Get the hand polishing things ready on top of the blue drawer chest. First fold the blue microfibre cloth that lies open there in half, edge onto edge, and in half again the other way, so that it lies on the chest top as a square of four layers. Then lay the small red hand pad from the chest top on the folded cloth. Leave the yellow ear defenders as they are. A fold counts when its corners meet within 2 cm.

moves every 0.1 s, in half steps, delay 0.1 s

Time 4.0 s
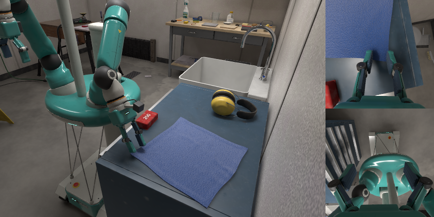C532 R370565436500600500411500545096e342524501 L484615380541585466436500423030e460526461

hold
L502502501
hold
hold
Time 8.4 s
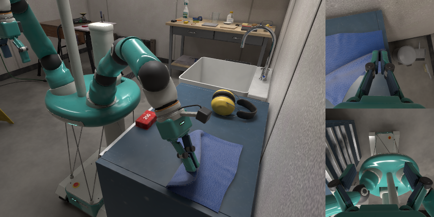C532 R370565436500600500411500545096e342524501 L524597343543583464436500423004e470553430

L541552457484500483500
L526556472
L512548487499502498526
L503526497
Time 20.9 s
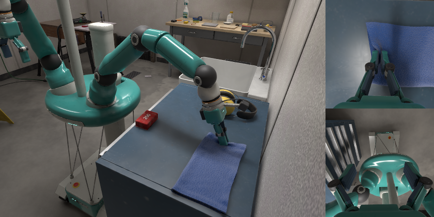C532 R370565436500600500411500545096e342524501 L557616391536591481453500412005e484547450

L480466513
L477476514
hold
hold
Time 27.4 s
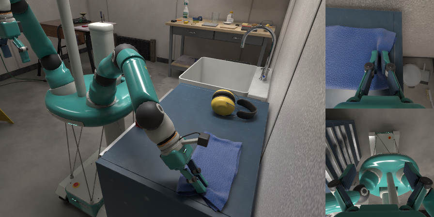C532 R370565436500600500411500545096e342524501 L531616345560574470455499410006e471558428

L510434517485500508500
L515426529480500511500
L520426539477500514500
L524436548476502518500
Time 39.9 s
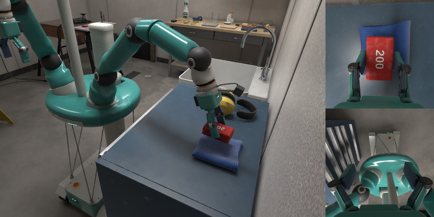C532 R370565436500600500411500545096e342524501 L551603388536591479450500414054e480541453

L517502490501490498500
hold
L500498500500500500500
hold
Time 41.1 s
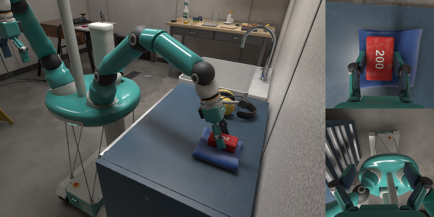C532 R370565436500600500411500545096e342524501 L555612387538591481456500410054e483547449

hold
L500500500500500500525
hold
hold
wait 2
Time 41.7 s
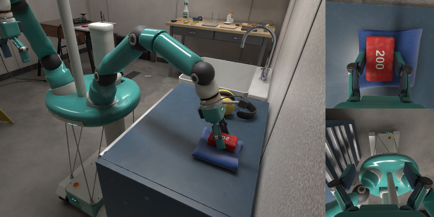C532 R370565436500600500411500545096e342524501 L555612387538591481456500410060e483547449

hold
L499492502
L499472502
L499446504
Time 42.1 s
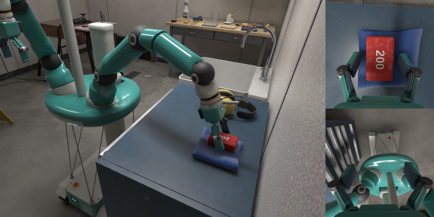C532 R370565436500600500411500545096e342524501 L555612387538591481456500410079e483547449

L494424507
L487414511
L476416520
L464424532
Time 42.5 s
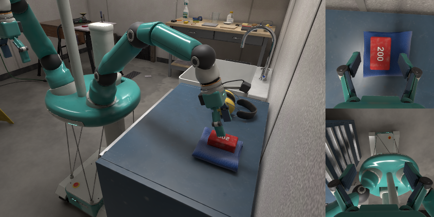C532 R370565436500600500411500545096e342524501 L554597389538590481455500410079e481543451

L456434540
L451444542
L456458538
L467470530
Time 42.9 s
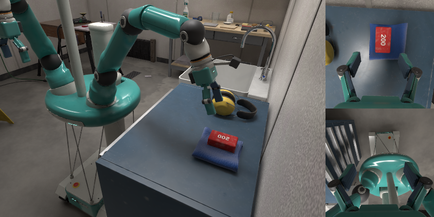C532 R370565436500600500411500545096e342524501 L544583396538590481456500410079e473533460

L483484516
L495494505
hold
hold
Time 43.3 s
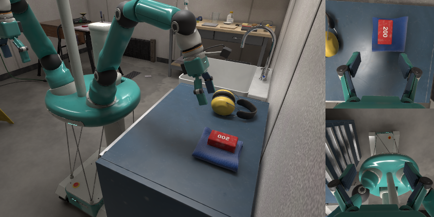C532 R370565436500600500411500545096e342524501 L540579400538590481456500410079e469529464

hold
hold
hold
hold
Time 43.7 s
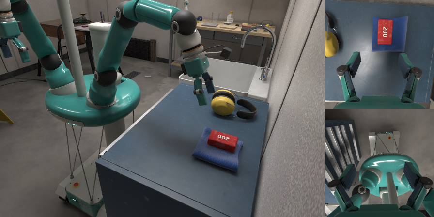C532 R370565436500600500411500545096e342524501 L540579400538591481456500410079e469529464

hold
hold
hold
hold
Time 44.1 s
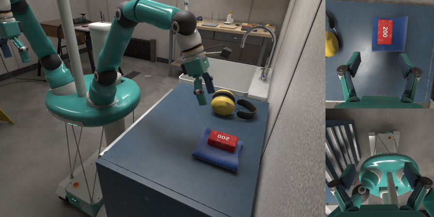C532 R370565436500600500411500545096e342524501 L540579400538591481456500410079e469529464

done
